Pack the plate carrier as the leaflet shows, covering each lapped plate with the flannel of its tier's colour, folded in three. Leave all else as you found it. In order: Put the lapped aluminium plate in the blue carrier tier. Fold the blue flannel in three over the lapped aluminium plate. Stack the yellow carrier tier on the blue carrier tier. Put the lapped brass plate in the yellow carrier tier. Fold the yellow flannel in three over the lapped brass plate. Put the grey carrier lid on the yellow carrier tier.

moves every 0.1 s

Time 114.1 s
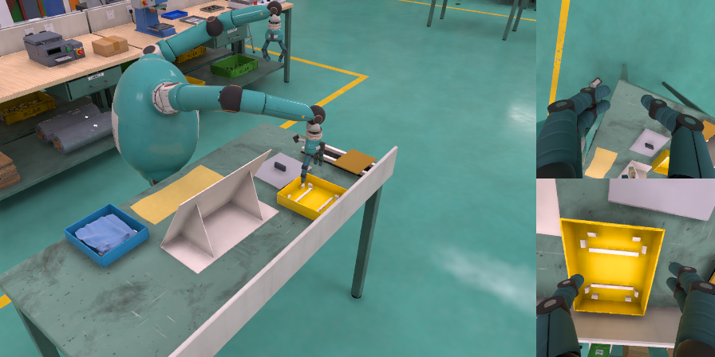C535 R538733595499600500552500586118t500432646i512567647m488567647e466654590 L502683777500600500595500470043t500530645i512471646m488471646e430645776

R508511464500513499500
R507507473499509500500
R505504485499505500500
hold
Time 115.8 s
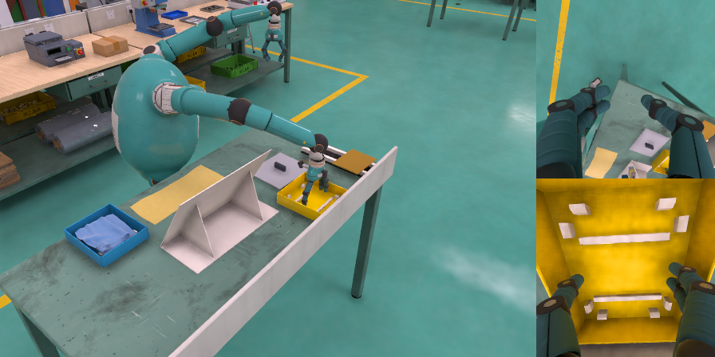C535 R541754586500600500561500579118t500432646i512567647m488567647e472668593 L502683777500600500595500470043t500530645i512471646m488471646e430645777

hold
hold
Rt500491499i500509499m500509499
Rt500484494i500517493m500518493
Rt500479489i500523488m500523488
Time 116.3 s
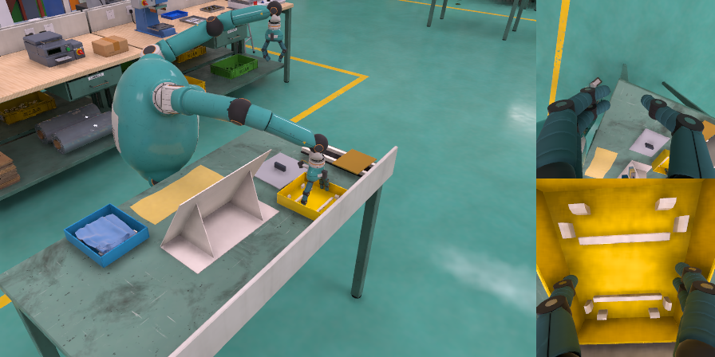C535 R541754586500600500561500579126t500420643i512578644m488578644e472668593 L502683777500600500595500470043t500530645i512471646m488471646e430645777

Rt500484489
Rt500489492
Rt500487492i500510493m500511493
Rt500486491i500512492m500512492
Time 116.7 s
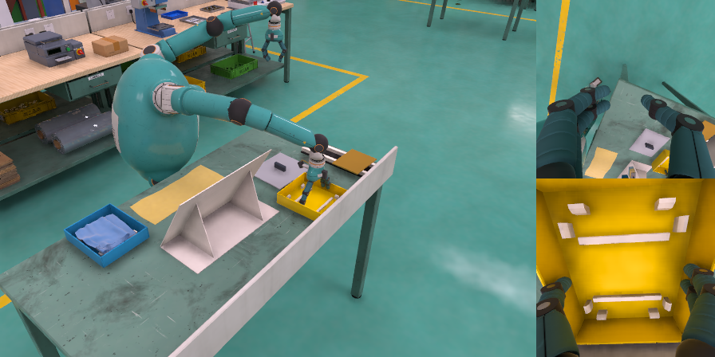C535 R541754586500600499561501579126t500417639i512583640m488583640e472668593 L502683777500600500595500470043t500530645i512471646m488471646e430645777

Rt500484490i500514492m500514491
Rt500483488i500516491m500516490
Rt500481486i500517489m500517488
Rt500479485i500518487m500518487
Rt500478485i500520486m500520486
Rt500478485i500521486m500522486
Rt500477484i500523484m500523484
Rt500476483i500524483m500524483
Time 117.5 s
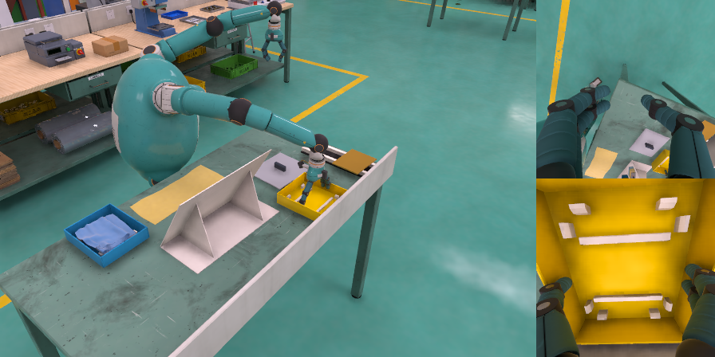C535 R541754586499600499561501579126t500419639i512584639m488584639e472668594 L502683776500600500595500470043t500530645i512471646m488471646e430645777

Rt500475483i500524482m500525482
Rt500474482i500526481m500526481
Ri500527480m500527480
R500498501t500473481i500527479m500527478
R500495501t500472480i500527476m500528476
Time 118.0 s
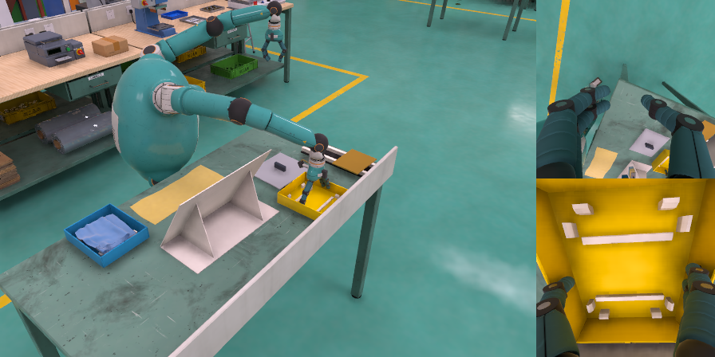C535 R541754586499600499561501579126t500422640i512587641m488587641e472668594 L502683776500600500595500470043t500530645i512471646m488471646e430645777

R500490501t500470479i500529471m500528473
R500484501t500468478i500529471m500526473
R501475503t500466477i500528470m500526472
R502463507t500465475i500527470m500524473e496480501
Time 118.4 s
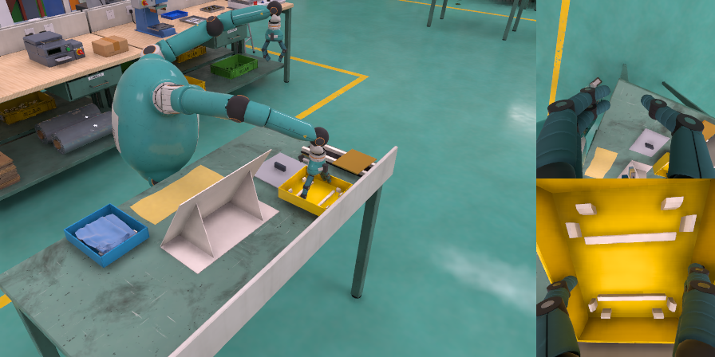C535 R541746587500600500561500579126t500424642i512589640m488589640e471664592 L502683776500600500595500470043t500530645i512471646m488471646e430645777

R503453511t500464473i500525472m500522475
R503447513t500463472i500522474m500519477
R502451512t500462472i500520476m500516479
R502458511t500462471i500518478m500514480
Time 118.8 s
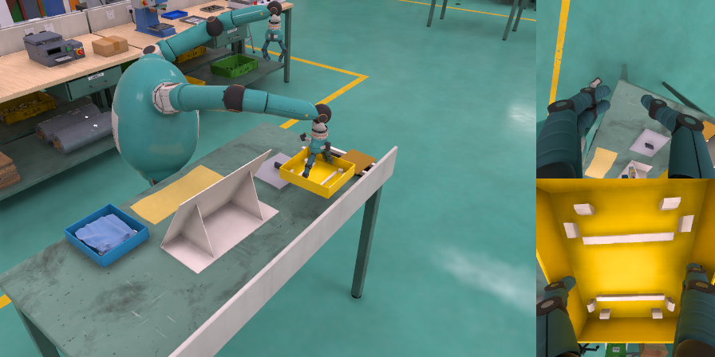C535 R542725592500600500561500579126t500421641i512587642m488586642e468655593 L502683776500600500595500470043t500530645i512471646m488471646e430645776

R502471508t500462470i500518478m500513481
R501486504t500462468i500518477m500513481
R500496501i500519477m500519476
Rt500464467i500521476m500520475
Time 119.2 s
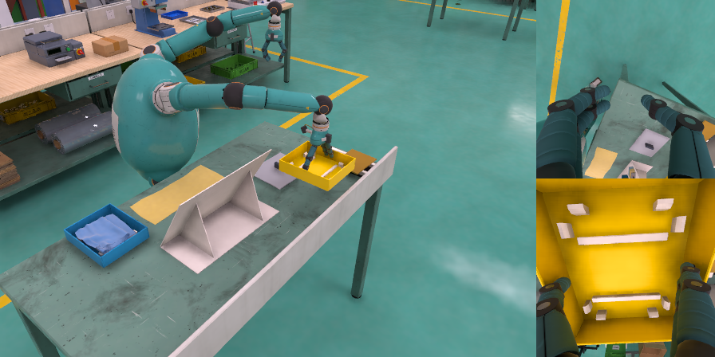C535 R543720594500600500561500579126t500416638i512581645m488581645e468653594 L502683776500600500595500470043t500530645i512471646m488471646e430645776

Rt500465468i500522476m500522475
Ri500522475m500522474
Rt500465468i500522475m500522474
Rt500465468i500522475m500522474
Ri500523475m500522474
Ri500523475m500522474
Rt500465469i500523475m500523474
Ri500523475m500523474
R500498500i500523475m500523474
Rt500466470i500523475m500523474
Ri500523475m500523474
Ri500523475m500523474
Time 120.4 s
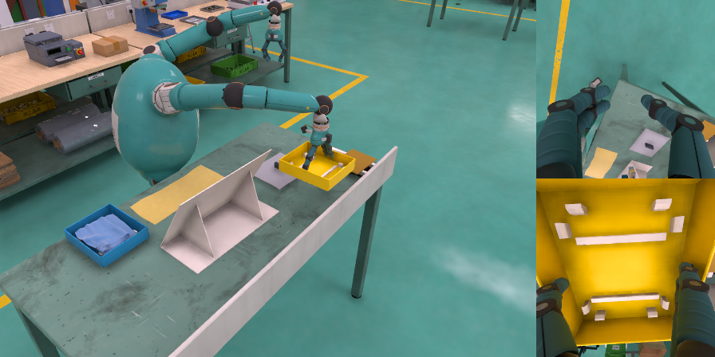C535 R543720593500600500561500579126t500414637i512579646m488579646e468653594 L502683776500600500595500470043t500530645i512471646m488471646e430645776

Rt500467470i500523475m500523474
Ri500524475m500524473
Rt500467471i500524475m500524474
Ri500523475m500523474
R499498500i500523475m500523474
Rt500468471i500524475m500524474
Ri500524475m500524474
Ri500524475m500524474
Ri500524475m500524474
Ri500523475m500523473
Rt500468472i500523475m500523474
Ri500523475m500523474
Ri500523475m500523474
Ri500524475m500523473
Rt500469473i500523475m500523474
Ri500523475m500523474
Ri500523475m500523474
R500493500i500523475m500523474
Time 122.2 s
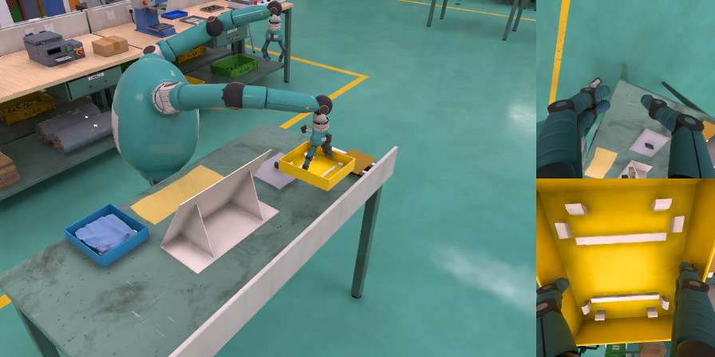C535 R543720593500600500561500579126t500415637i512580645m488580646e468653594 L502683776500600500595500470043t500530645i512471646m488471646e430645776

R500481501t500469473i500523475m500523474
R499469501t500469474i500523475m500523474e498487504
R498460500i500523475m500523474
R499454500i500523475m500523474
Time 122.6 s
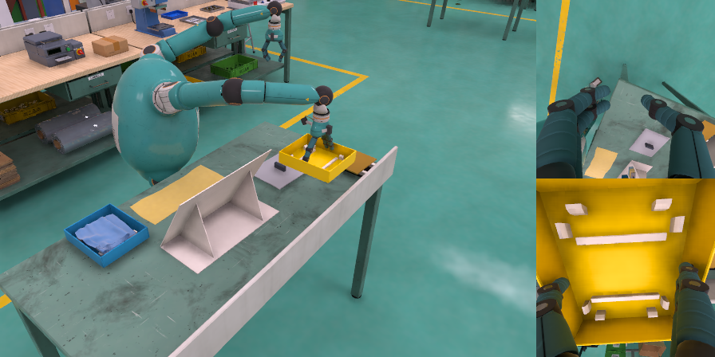C535 R542709593500600500562500579126t500415638i512580645m488580646e467649595 L502683776500600500595500470043t500530645i512471646m488471646e430645776

R499453501i500523475m500523474
R499453501t500470474i500523475m500523474
R500453501t500470475i500523475m500523474
R500457500i500523475m500523474
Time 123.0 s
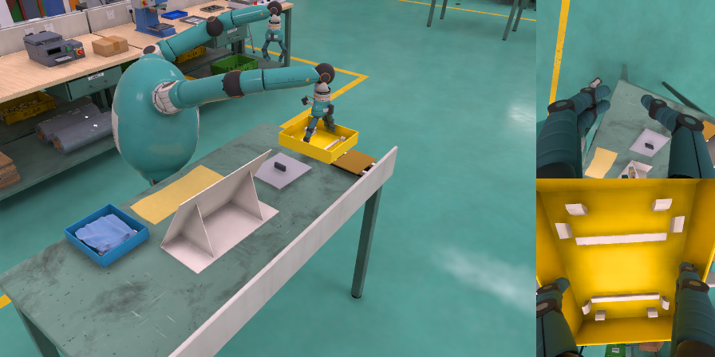C535 R542689593500600500562500579126t500415637i512580645m488580645e469644600 L502683776500600500595500470043t500530645i512471646m488471646e430645776

R500461501i500523475m500523474
R500472501i500523475m500523474
R500486501t500469474i500523475m500522474
Ri500523475m500522474
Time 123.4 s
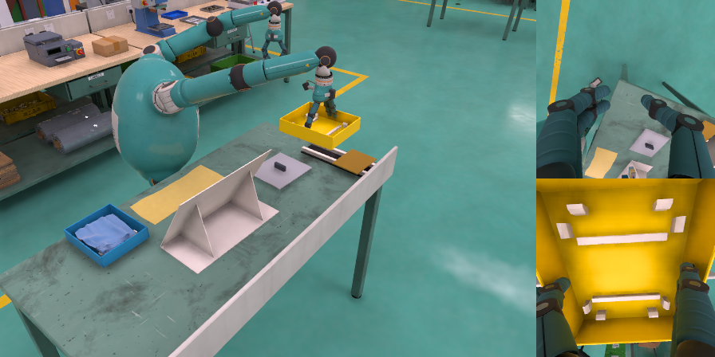C535 R542677594500600500561500579126t500416638i512581645m488581645e473643610 L502683777500600500595500470043t500530645i512471646m488471646e430645776

Rt500469474i500523475m500522474
Ri500523475m500522474
Ri500523475m500522474
Rt500470474i500523475m500522474
Ri500523475m500522474
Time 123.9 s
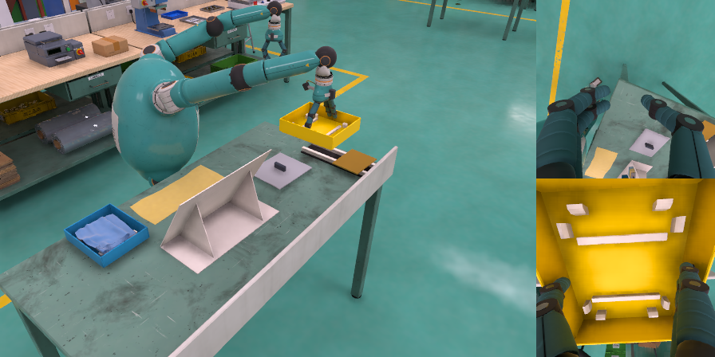C535 R542678594500600500561500579126t500416638i512581645m488581645e473643610 L502683776500600500595500470043t500530645i512471646m488471646e430645776

Ri500523475m500522474
Rt500470475i500523475m500522474 B500501497
Rt500469475i500523475m500522474 B499503490
Ri500523475m500522474 B499506480
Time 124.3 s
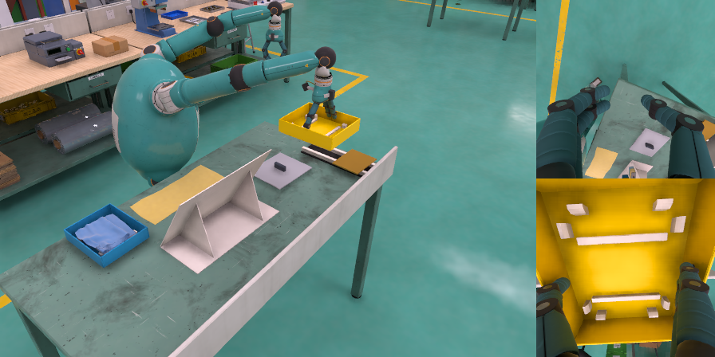C535 R541678592500600500562500578126t500416638i512581645m488581645e472643609 L503683775500600500595500469043t500530645i512471646m488471646e430645776

Rt500468473i500523475m500522474 B499509471
Ri500523475m500522474 B498513461
Ri500522475m500522474 B497516452
Ri500523475m500522474 B497518444
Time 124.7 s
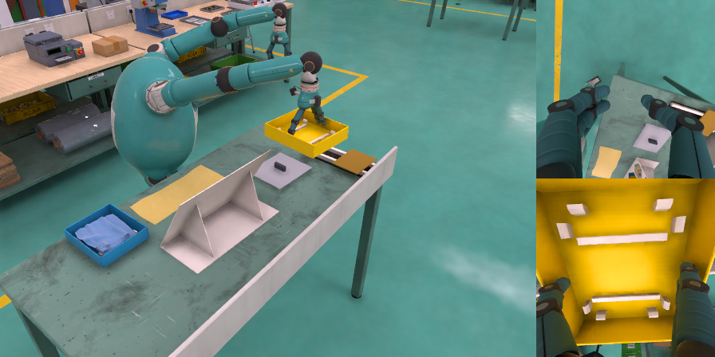C535 R527678579500600500571500571126t500416638i512581645m488581645e460643603 L509683765500600500591500459043t500530645i512471646m488471646e437645774

Ri500523475m500522474 B498520437
Ri500523475m500522474 B498522431
Ri500523475m500522474 B497523426
Rt500468473i500523475m500522474 B497525422
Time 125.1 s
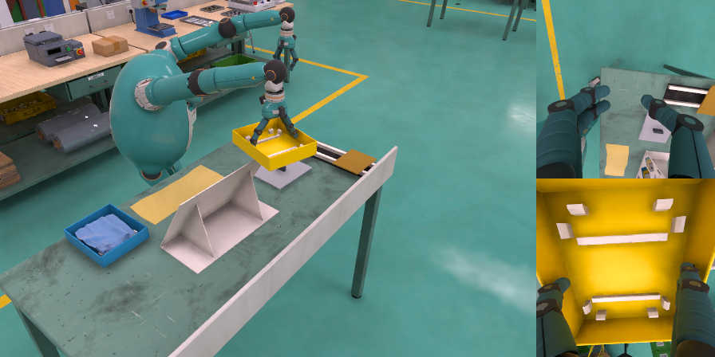C535 R497678559500600500583500555126t500416638i512581645m488581645e436643597 L517683746500600500581500441043t500530645i512471646m488471646e448645769

Ri500523475m500522474 B497526419
Ri500523475m500522474 B497526417
Ri500523475m500522474 B497526418
Rt500468473i500523475m500522474 B498526420
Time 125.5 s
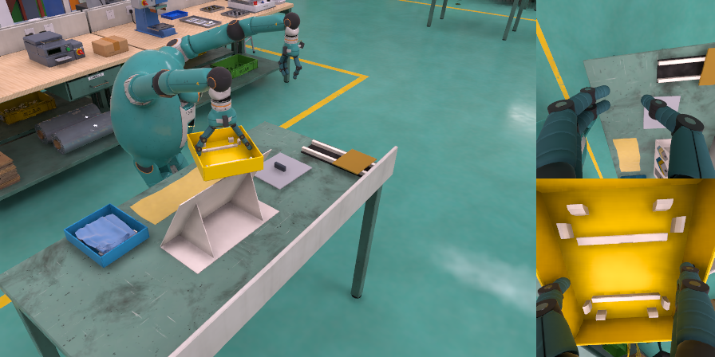C535 R456678545500600500594500533126t500416638i512581645m488581645e406643595 L520683721500600500564500424043t500530645i512471646m488471646e460645759

Rt500469474i500523475m500522474 B498525421
Ri500523475m500522474 B497524425
Ri500523475m500522474 B497522431
Ri500523475m500522474 B497520436
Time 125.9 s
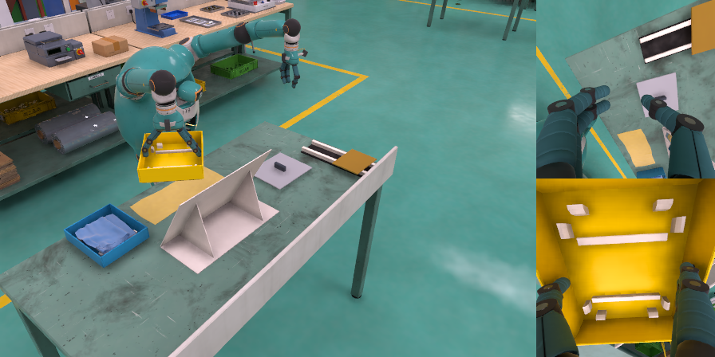C535 R417678540500600500599500511126t500416638i512581645m488581645e380643601 L519683697500600500546500411043t500530645i512471646m488471646e468645748

Ri500523475m500522474 B498518442
Ri500523475m500522474 B498516450
Rt500469474i500523475m500522474 B498513459
Ri500523475m500522474 B498510468
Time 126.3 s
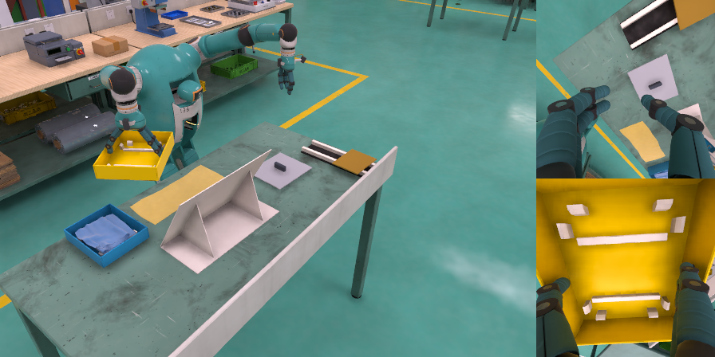C535 R389678542500600500600500496126t500416637i512581645m488581645e362643607 L515683681500600500531500405043t500530645i512471646m488471646e472645740

Ri500523475m500522474 B499507478
Rt500468474i500522475m500522474 B500504488
Ri500522475m500522474
Rt500469474i500523475m500522474
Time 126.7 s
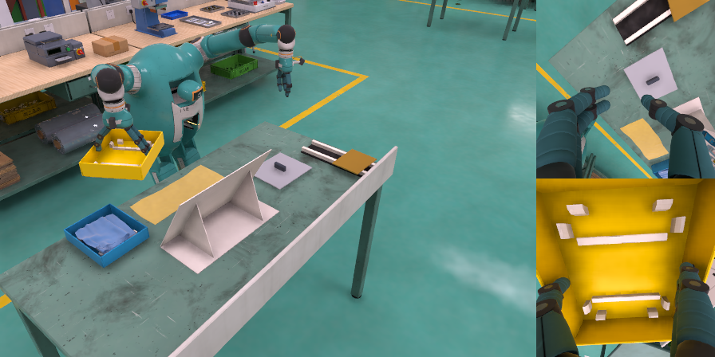C535 R382678543500600500600500492126t500416638i512581645m488581645e358643610 L513683677500600500527500404043t500530645i512471646m488471646e474645737

Rt500469474i500523475m500522474
Ri500523475m500522474
Ri500523475m500522474
Ri500523475m500522474
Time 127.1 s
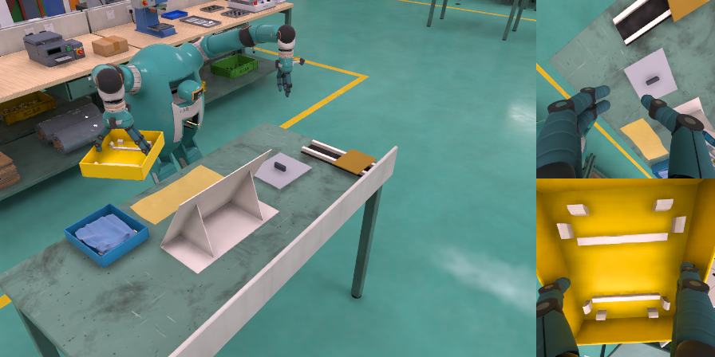C535 R382678543500600500600500492126t500416638i512581645m488581645e358643610 L513683677500600500527500404043t500530645i512471646m488471646e473645737

Ri500522475m500522474
Ri500522475m500522474
Ri500522475m500522474
Ri500522475m500522474
R500500501i500522475m500522474
Rt500469475i500522475m500522474
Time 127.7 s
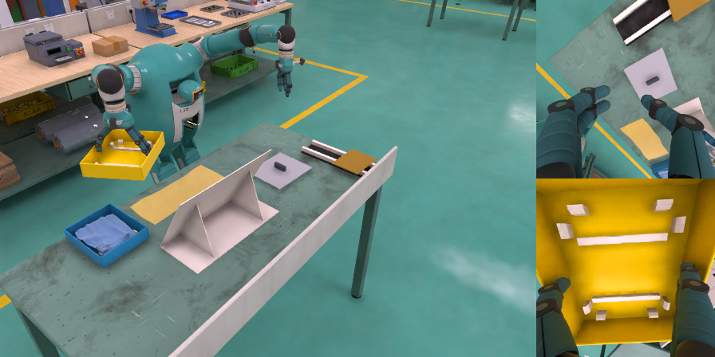C535 R382678543500600500600500492126t500416638i512581645m488581645e357643610 L513683677500600500527500404043t500530645i512471646m488471646e474645737

Ri500522475m500522474
Rt500470475i500523475m500522474
Rt500470475i500523475m500522474
Ri500523475m500522474
Rt500470476i500523475m500522474
R500498500t500470475i500523475m500522474
Ri500522475m500522474
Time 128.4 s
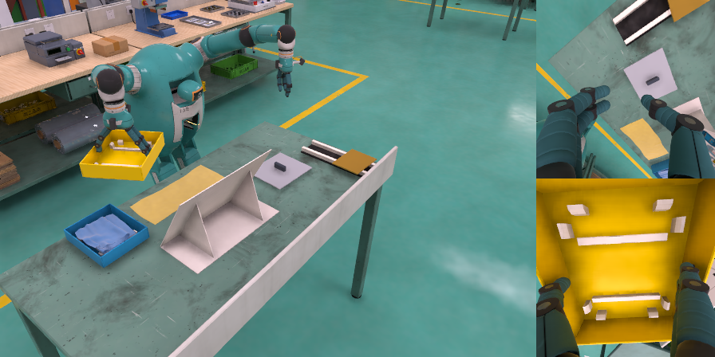C535 R382678543500600500600500492126t500416638i512581645m488581645e358643610 L513683677500600500527500404043t500530645i512471646m488471646e474645737

Rt500469474i500522475m500522474
Ri500522475m500522474
Ri500523475m500522474
Rt500468473i500523475m500522474
Ri500523475m500522474
Ri500523475m500522474
Rt500468472i500523476m500522475
Ri500523475m500522474
Ri500523475m500522474
Ri500523475m500522474
Ri500523475m500522474
Ri500523475m500522474
Ri500523475m500522474
Rt500468473i500523475m500522474
Ri500523475m500522474
Ri500523475m500522474
Rt500468474i500523475m500522474
Ri500523475m500522474
Rt500469474i500523475m500522474
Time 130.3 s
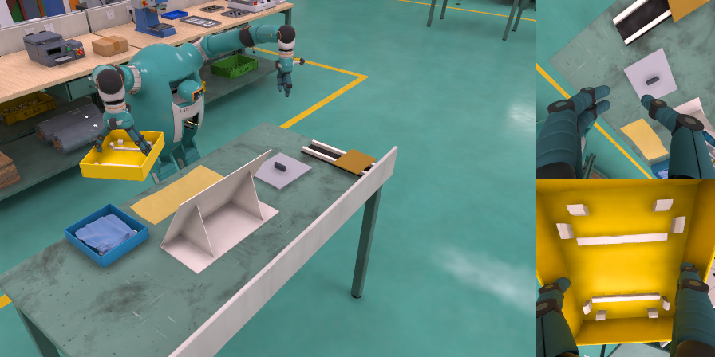C535 R382678543500600500600500492126t500416638i512581645m488581645e358643610 L513683677500600500527500404043t500530645i512471646m488471646e474645737

Ri500523475m500522474
Rt500469474i500523475m500522474
Ri500523475m500522474
Ri500522475m500522474
Ri500522475m500522474
Ri500522475m500522474
Ri500522475m500522474
Ri500522475m500522474
Ri500522475m500522474
Ri500522475m500522474
R497501500500498500500t500470475i500522476m500522475
R493508499500493500500i500523475m500522474
R488516497500488500500i500523475m500522474
R485523495500485500500t500469474i500523475m500522474
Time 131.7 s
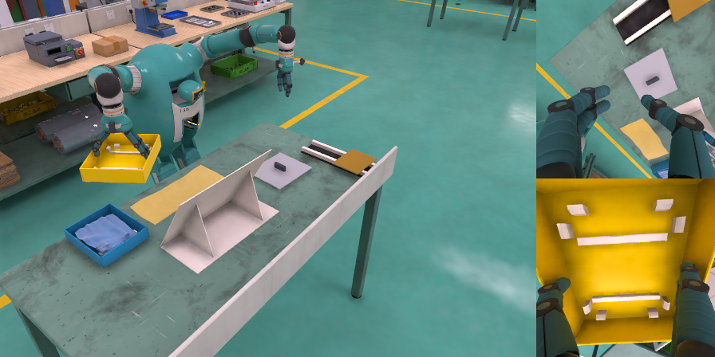C535 R380682542500600500600500502126t500416638i512581645m488581645e352643609 L513683677500600500527500404043t500530645i512471646m488471646e474645737

R483527494500483499500i500523475m500522474
R483528493500482499500i500522475m500522474
R482527493500483500500t500468473i500522475m500522474
R482526494500483500500i500523475m500522474
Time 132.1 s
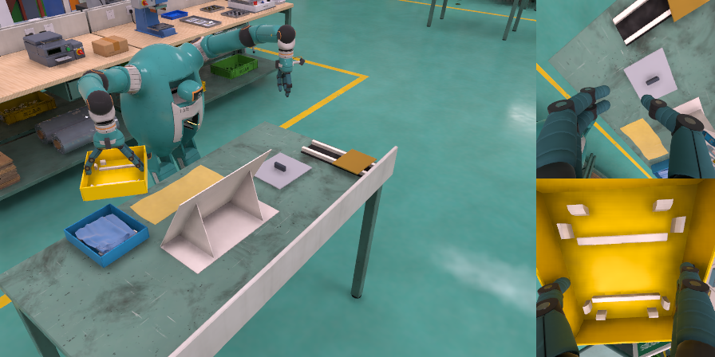C535 R372695539500600500596500527126t500416638i512581645m488581645e343648607 L513683677500600500527500404043t500530645i512471646m488471646e474645737

R482526494499482500500i500523475m500522474
R483527494499483500500i500522475m500522474
R483527494500483500500i500522475m500522474
R483527494500483500500i500522475m500522474e493508498
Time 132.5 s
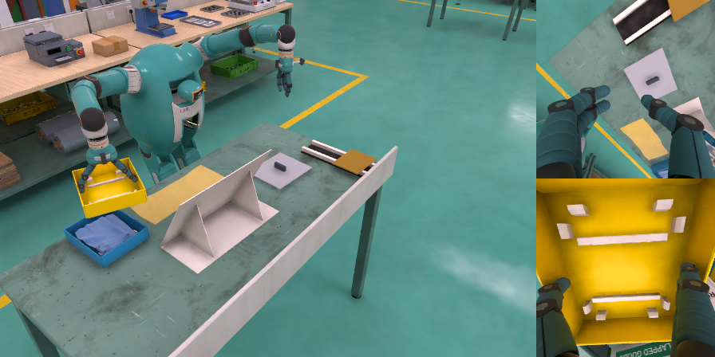C535 R365707536500600500586500551126t500416638i512581645m488581645e337653606 L513683677500600500527500404043t500530645i512471646m488471646e474645737

R483527494500483500500i500522475m500522474
R483528495500483500500i500522475m500522474
R484531495500483500500i500522475m500522474
R485532495500485500500i500522475m500522474
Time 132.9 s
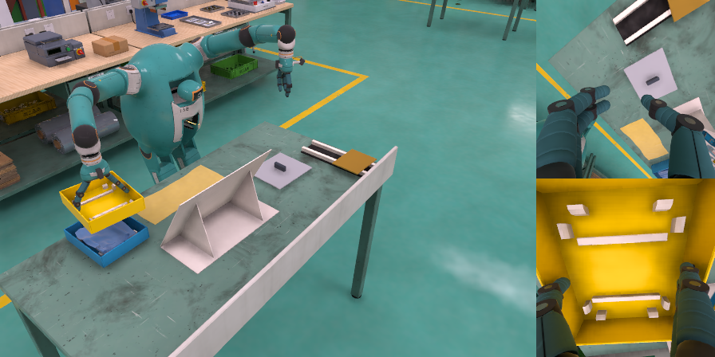C535 R358720534500600500570500572126t500416638i512581645m488581645e334658605 L513683677500600500527500404043t500530645i512471646m488471646e473645737

R489532496500489500500t500469474i500522475m500522474
R495529499499494500500i500522475m500522474
R499520500i500522475m500522474
R499508501i500523475m500522474
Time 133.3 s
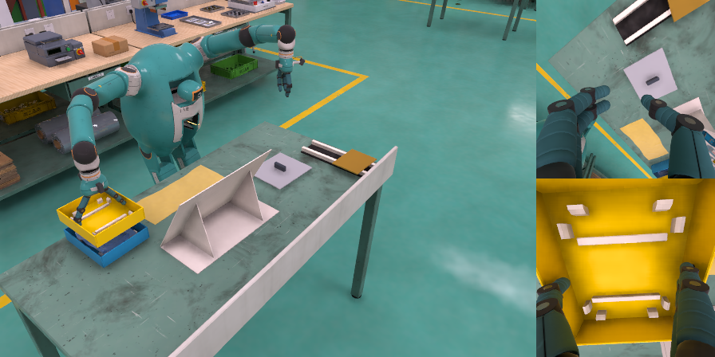C535 R355733533500600500561500579126t500416638i512581645m488581645e333663604 L513683677500600500527500404043t500530645i512471646m488471646e473645737

R499501500i500523475m500522474
R500498500t500469474i500523475m500522474
Ri500523475m500522474
Ri500523475m500522474
Rt500468474i500522476m500522475
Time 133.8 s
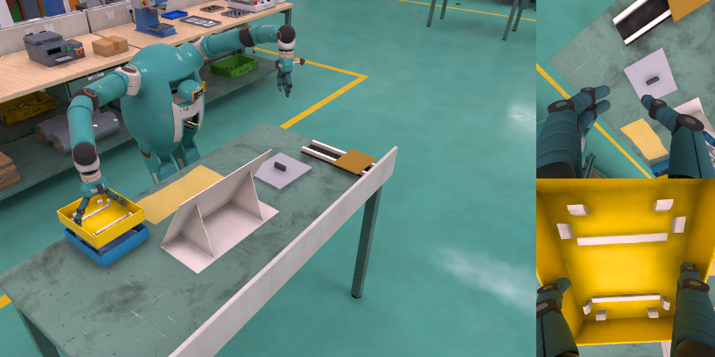C535 R355733533500600499561500579126t500416638i512581645m488581645e333663604 L513683677500600500527500404043t500530645i512471646m488471646e473645737

Ri500522475m500522474
Ri500523475m500522474
Rt500469474i500523475m500522474
Ri500523475m500522474
Ri500523475m500522474
Ri500522475m500522474
Rt500469474i500522475m500522474
Rt500469474i500522475m500522474
Rt500470475i500522475m500522474
Ri500523475m500522474
Ri500522475m500522474
Rt500469475i500522475m500522474
Ri500522476m500522475
Ri500522475m500522474
Rt500469473i500523475m500522474
Rt500468473i500523475m500522474
Ri500522475m500522474
Rt500468472i500522475m500522474
Ri500522475m500522474
Rt500467471i500522475m500522474
Ri500522475m500522474
Ri500523475m500522474
Ri500523475m500522474
Rt500468472i500523475m500522474
Ri500523475m500522474
Ri500523475m500522474
Rt500468473i500523475m500522474
Ri500523475m500522474
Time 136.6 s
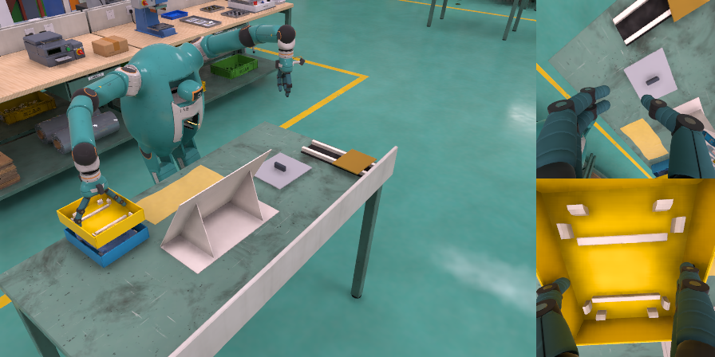C535 R355733533500600499561500579126t500416638i512581645m488581645e333663604 L513683677500600500527500404043t500530645i512471646m488471646e473645737

Rt500468474i500523475m500522474
Ri500523475m500522474
Ri500523475m500522474
Rt500469474i500523475m500522474
Ri500523475m500522474
Ri500523475m500522474
Ri500522475m500522474
Rt500469475i500522476m500522475
Ri500522475m500522474
Rt500470475i500523475m500522474
Rt500470475i500523475m500522474
Ri500522475m500522474
Ri500522475m500522474
Ri500522475m500522474
Ri500522475m500522474
Rt500469474i500522475m500522474
Ri500522476m500522475
Rt500469473i500522475m500522474
Rt500468472i500523475m500522474
Ri500522475m500522474
Rt500467472i500522475m500522474
Ri500522475m500522474
Ri500523475m500522474
Ri500523475m500522474
Ri500523475m500522474
Rt500468472i500523475m500522474
Ri500523475m500522474
Ri500523475m500522474
Rt500468473i500523475m500522474
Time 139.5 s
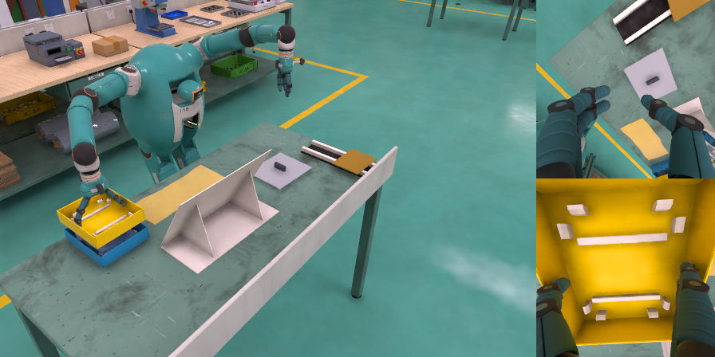C535 R355733533500600499561500579126t500416638i512581645m488581645e333663604 L513683677500600500527500404043t500530645i512471646m488471646e473645737

Ri500523475m500522474
Ri500523475m500522474
Rt500468474i500522476m500522475
Ri500522475m500522474
Rt500469474i500523475m500522474
Rt500469474i500523475m500522474
Ri500523475m500522474
Ri500523475m500522474
Ri500523475m500522474
Ri500522475m500522474
Ri500522475m500522474
Ri500522476m500522475
Ri500522475m500522474
Ri500522475m500522474
Ri500522475m500522474
Ri500522475m500522474
Rt500469475i500522476m500522475
R501498499499500500500i500522475m500522474 L500497501
R503498497497500500500i500523475m500522474 L500492501
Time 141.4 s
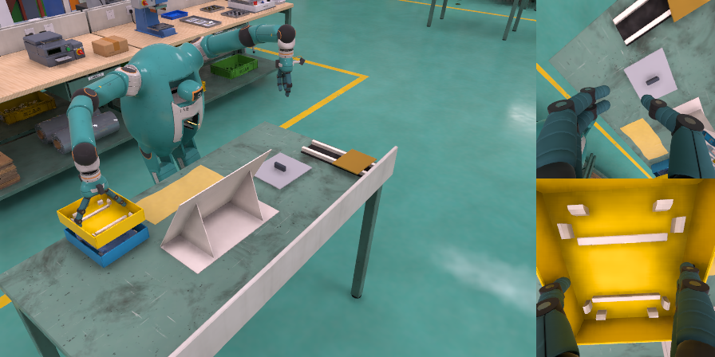C535 R355733532500600498561501579126t500416639i512581645m488581645e333663604 L513682677500600500527500404043t500530645i512471646m488471646e473645737

R503500497496500501500i500522475m500522474 L500492500
R501504498t500469473i500522475m500522474 L500500500
R500508499i500522475m500522474 L500506500
R501508500t500468472i500522475m500522474
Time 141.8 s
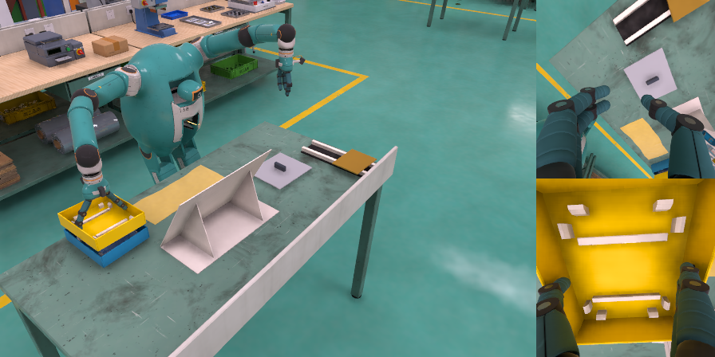C535 R355736531499600496561504579126t500416638i512581645m488581645e332663604 L513683677500600500527500404043t500530645i512471646m488471646e473645736

R501506500i500522475m500522474e502499501
R499506500t500467472i500522475m500522474
R498504502i500522475m500522474 L500500501
R495501505i500522475m500522474
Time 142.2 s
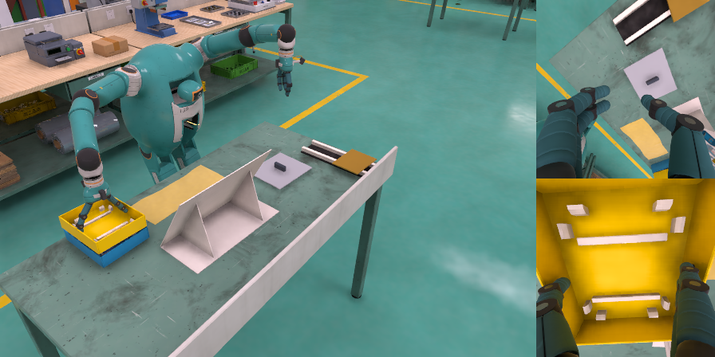C535 R355739532499600496561504579126t500416638i512581645m488581645e333664604 L513682677500600500527500404043t500530645i512471646m488471646e473645737

R494499505i500523475m500522474 L500500501
R497500502501500502500i500523475m500522474
R500502500502500503500i500523475m500522474
R501503499502500503500t500468472i500523475m500522474
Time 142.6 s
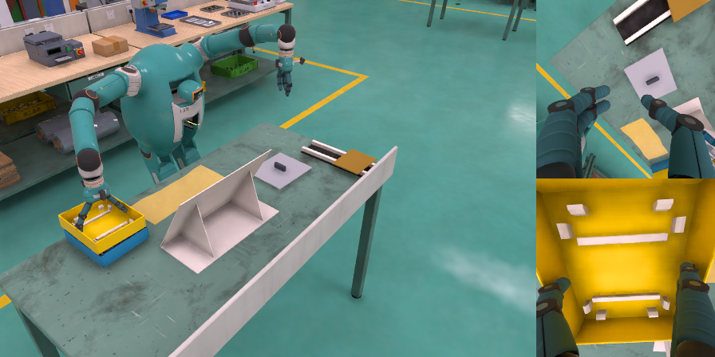C535 R354740533497600498562504578126t500416638i512581645m488581645e333664604 L513683677500600500527500404043t500530645i512471646m488471646e473645737

R502501501i500523475m500522474
R504499505500499500500i500522475m500522474
R504500506501499499500t500468473i500522475m500522474
R502502503503500498500i500523475m500522474
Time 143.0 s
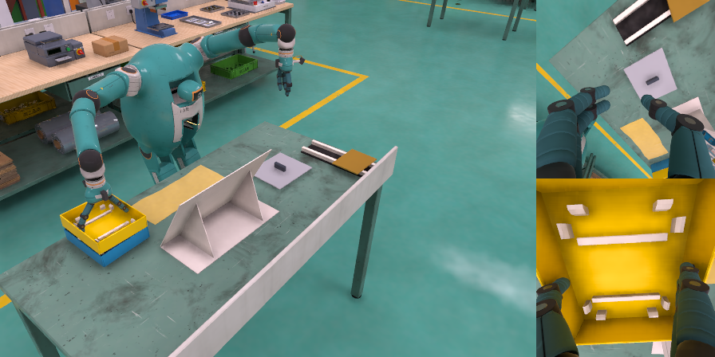C535 R355740534497600499561502579126t500416637i512581645m488581645e334664603 L513682677500600500527500404043t500530645i512471646m488471646e473645737

R501503501503500498500t500468474i500523475m500522474
R500503500503500498500i500523475m500522474
R501503500t500469474i500523475m500522474
Rt500469474i500523475m500522474
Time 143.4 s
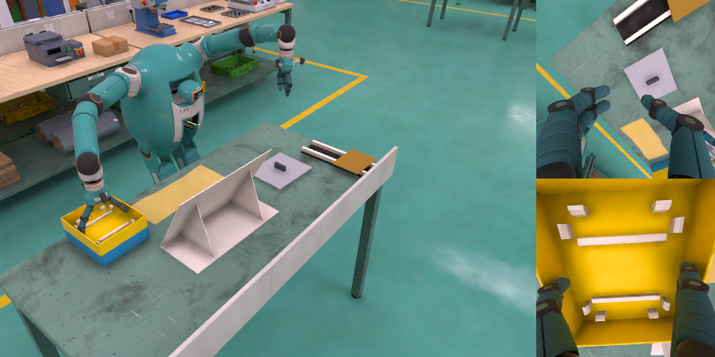C535 R355742534499600502562499579126t500416638i512581645m488581645e336667603 L513683677500600500527500404043t500530645i512471646m488471646e473645737

R501500500i500523475m500522474
Rt500469475i500523475m500522474
Ri500523475m500522474
Rt500469474i500523475m500522474
Ri500523475m500522474
Rt500470474i500523475m500522474 L501501499
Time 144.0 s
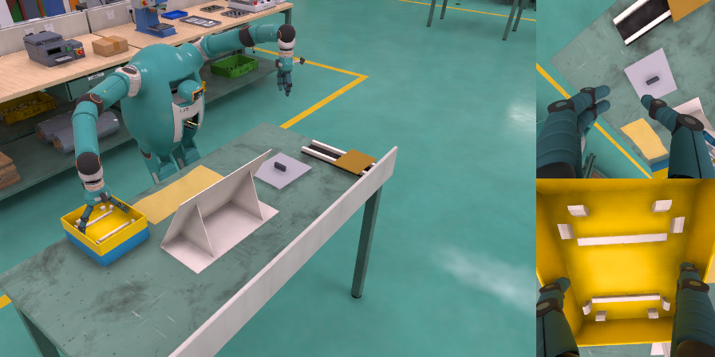C535 R355742534499600502561499579126t500416638i512581645m488581645e336667603 L513683677500600500527500404043t500530645i512471646m488471646e473645737

Ri500523475m500522474 L501502499
Ri500523475m500522474
Ri500523475m500522474
Rt500469474i500523475m500522474
Ri500523475m500522474
Ri500523475m500522474
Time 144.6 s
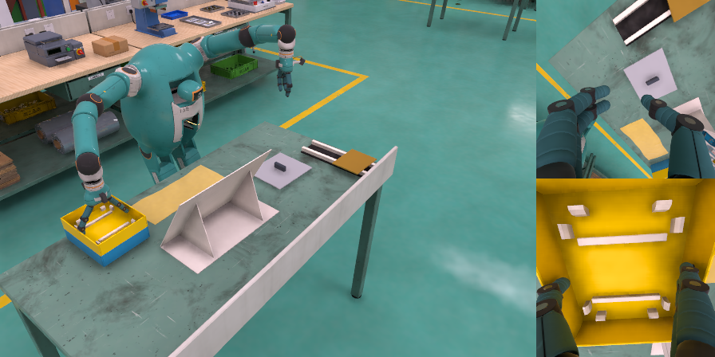C535 R355742534499600502561499579126t500416637i512581645m488581645e336667603 L513683677500600500527500404043t500530645i512471646m488471646e473645737

Ri500523475m500522474
Ri500523475m500522474
Ri500523475m500522474
Rt500469475i500523475m500522474
Ri500523475m500522474
Ri500523475m500522474
Rt500470475i500523475m500522474
Rt500479486i500510487m500508489
Rt500498502i500491500m500491500
R500500499500500500500t500503504i500490501m500490501
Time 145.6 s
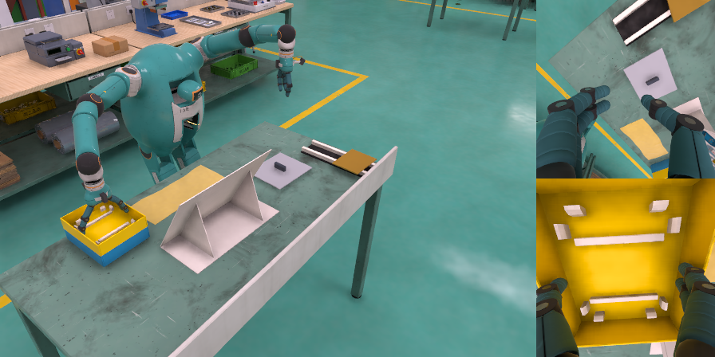C535 R356742534500600503561498579126t500412637i512577643m488577643e337668603 L513683677500600500527500404043t500530645i512471646m488471646e473645737

R498500499t500512507m500492503
Rt500516507i500494503
Ri500489504m500489504
Rt500498500i500498501m500499501
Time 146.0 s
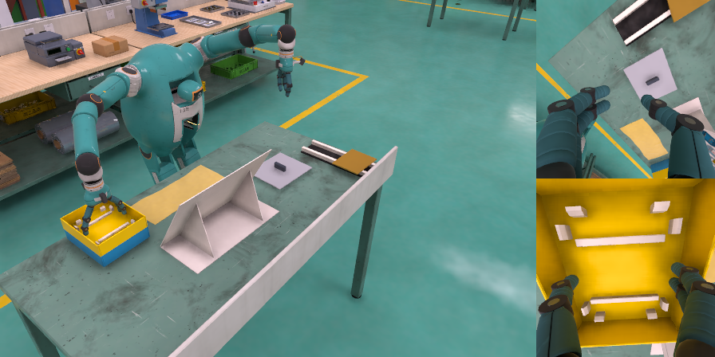C535 R355742534500600503561498579125t500426645i512568647m488568647e336668603 L513683677500600500527500404043t500530645i512471646m488471646e473645737

Rt500499501i500501500
Rt500504500
Rt500516505i500492502m500492502
R500501499t500502500i500501499m500500499
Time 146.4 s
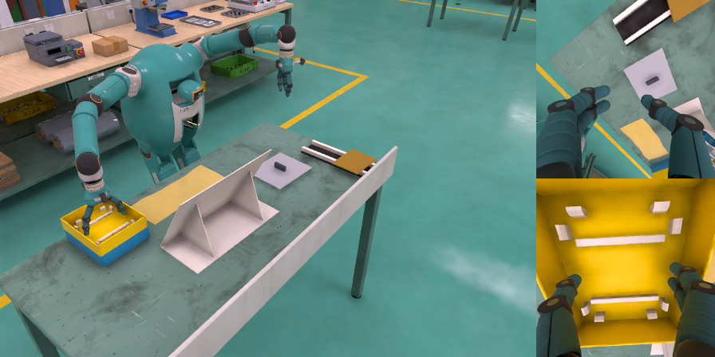C535 R355742534500600503561498579120t500431646i512567647m488567647e336668603 L513683677500600500527500404043t500530645i512471646m488471646e473645737

Rt500499499i500502499
R500501500
hold
hold
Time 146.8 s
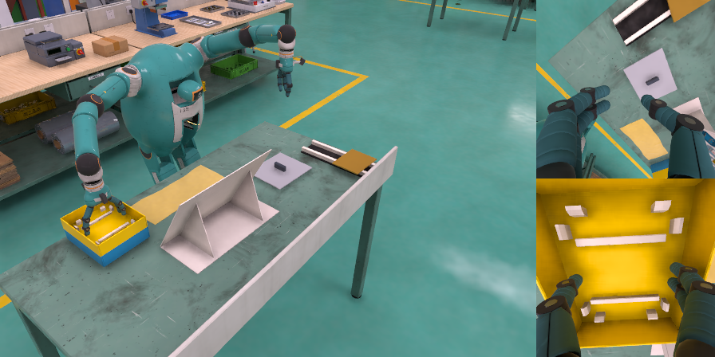C535 R355742533500600503561498579122t500430646i512569647m488568646e337668603 L513683677500600500527500404043t500530645i512471646m488471646e473645737

R500492500m500501500
R500483500
R500471500
R499463500
